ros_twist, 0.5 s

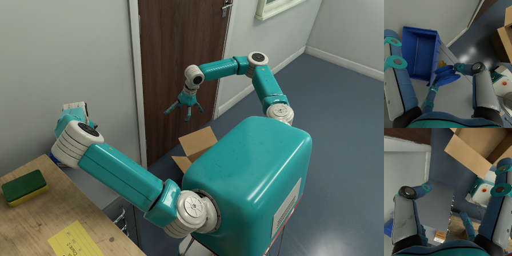R 505 -206 745, 14 11 -98, -87 49 -6, 77, tips 0 -45 123, 96 0 108, 0 45 123, -89 0 114. L 668 203 756, 33 -23 -92, 1 -97 24, 41, tips 0 23 122, 96 0 108, 0 -31 127, -96 0 108. Camera -133 567 1545, 45 -60 -66, -76 -65 7

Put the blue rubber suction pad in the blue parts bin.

right_twist: {linear: {x: 0.000, y: 0.000, z: 0.000}, angular: {x: 0.00, y: 0.00, z: 0.00}}
right_gripper: {position: 0.078}
right_thumb: {thumb_x: 0.000, thumb_y: 0.000, thumb_z: 0.000}
right_index: {index_x: 0.000, index_y: 0.000, index_z: 0.000}
right_middle: {middle_x: 0.000, middle_y: 0.000, middle_z: 0.000}
right_ring: {ring_x: 0.000, ring_y: 0.000, ring_z: 0.000}
left_twist: {linear: {x: 0.097, y: 0.023, z: -0.017}, angular: {x: -0.13, y: -0.02, z: 0.70}}
left_gripper: {position: 0.026}
left_thumb: {thumb_x: 0.000, thumb_y: 0.000, thumb_z: 0.000}
left_index: {index_x: 0.000, index_y: 0.000, index_z: 0.000}
left_middle: {middle_x: 0.000, middle_y: 0.000, middle_z: 0.000}
left_ring: {ring_x: 0.000, ring_y: 0.000, ring_z: 0.000}
